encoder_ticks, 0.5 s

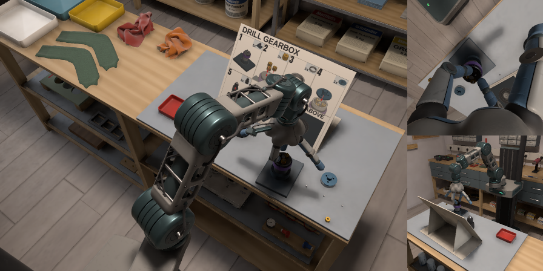R joints -16 31 25 93 0 62 -18, 618 -57 138, 0 0 -100, 100 7 0, 22, tips 0 -21 157, 124 0 138, 0 21 157, -124 0 138. Torso joints 589. Camera 13 -276 1063, 46 39 -80, 59 -81 -6
1867,2395,2332,3109,2044,2753,1839,22,0,-21,157,124,0,138,0,21,157,-124,0,138,589

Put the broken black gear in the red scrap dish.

1866,2395,2350,3120,2045,2725,1839,14,0,-16,157,124,0,138,0,16,156,-123,0,139,589
